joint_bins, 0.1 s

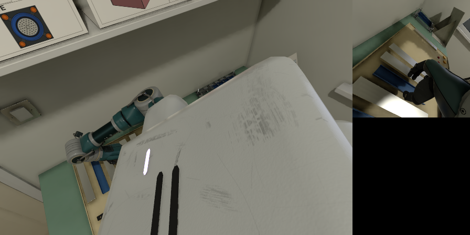R joints 61 57 -82 83 -110 108 -8, 443 -392 897, 0 0 -100, -81 -59 0, 39, tips 15 20 125, 23 74 126, 6 74 125, -10 40 66, -21 39 59. Torso joints 796. Base. Camera 107 2 1649, 8 -65 -76, -100 -5 -7

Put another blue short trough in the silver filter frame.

128 127 128 126 128 127 127 102 128 128 128 128 128 128 128 128 128 128 128 128 128 128 128 128 128 128 128
